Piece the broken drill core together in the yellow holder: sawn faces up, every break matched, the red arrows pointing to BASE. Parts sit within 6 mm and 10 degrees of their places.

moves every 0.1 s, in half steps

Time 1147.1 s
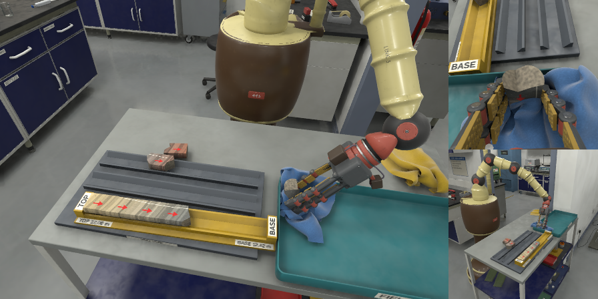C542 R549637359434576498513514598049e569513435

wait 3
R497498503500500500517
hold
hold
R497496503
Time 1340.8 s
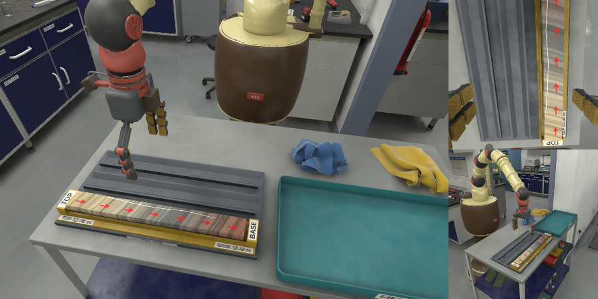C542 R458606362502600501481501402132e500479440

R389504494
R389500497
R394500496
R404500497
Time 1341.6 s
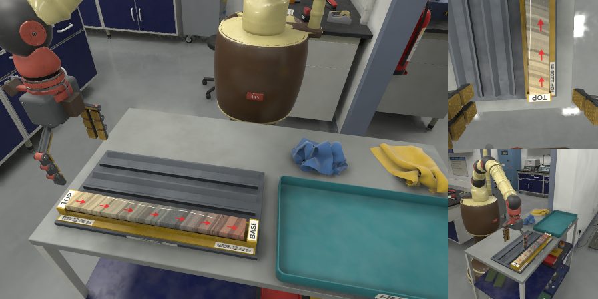C542 R425608360501600500481501402132e482495438

hold
hold
hold
hold
R506496499
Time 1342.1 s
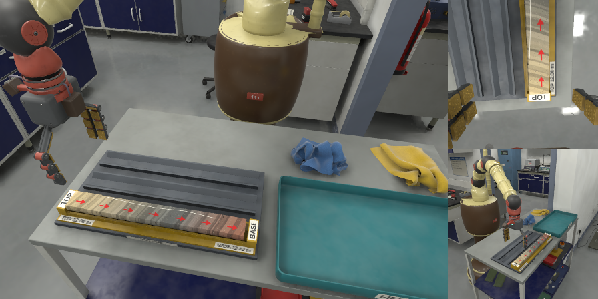C542 R425608360501600500480500402132e482495438

hold
R506496499
hold
hold
hold
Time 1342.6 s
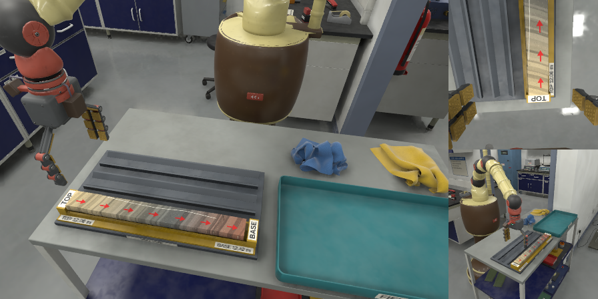C542 R426608359501600500480500402132e482495438

R515490520
R527482540
R542472563
R553468577
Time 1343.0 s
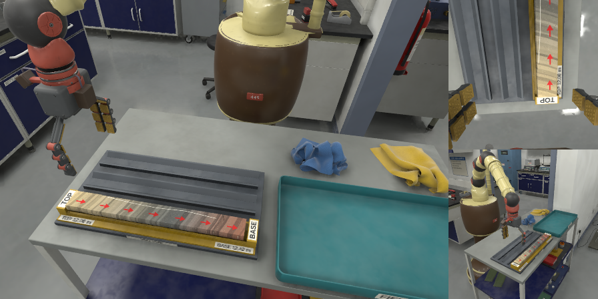C542 R430605366501600500480500402132e485486442

R557468582
R553470580
R542476563
R530482543
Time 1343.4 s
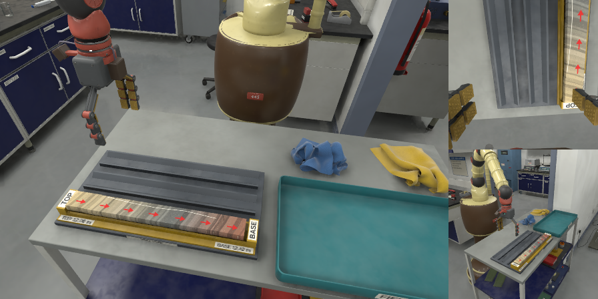C542 R441600382500600499481499402132e493471453

R516490521
hold
hold
hold
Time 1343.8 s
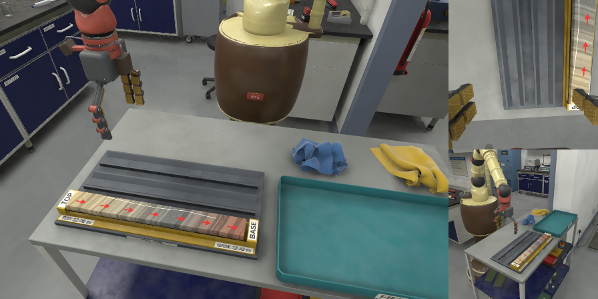C542 R443599384501600500480500402132e494470454

R502496504
hold
hold
hold
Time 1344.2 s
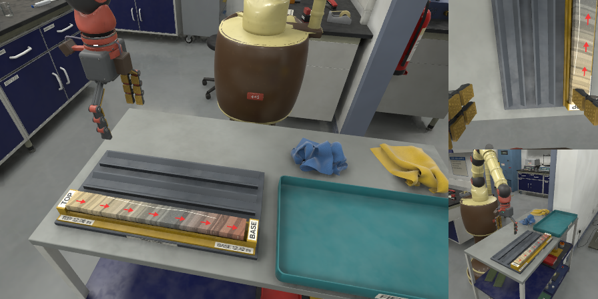C542 R443599385501600500481500402132e494470455

hold
hold
hold
hold
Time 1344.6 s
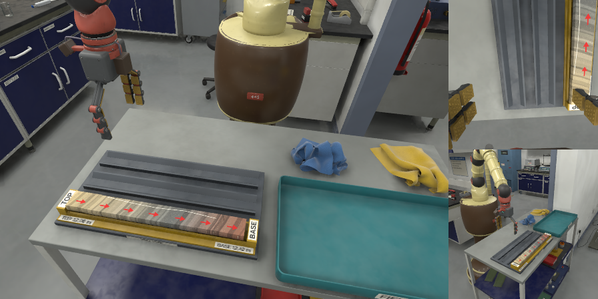C542 R443599385501600500480500402132e494470455

hold
hold
hold
hold
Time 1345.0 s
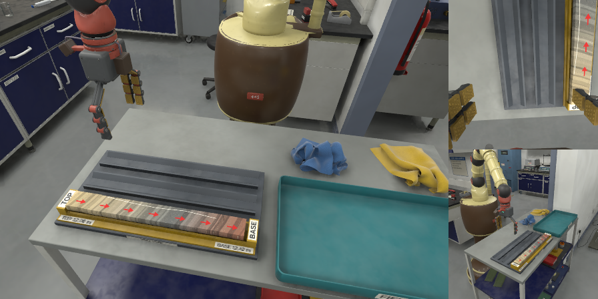C542 R443599385501600500480500402132e494470455

done
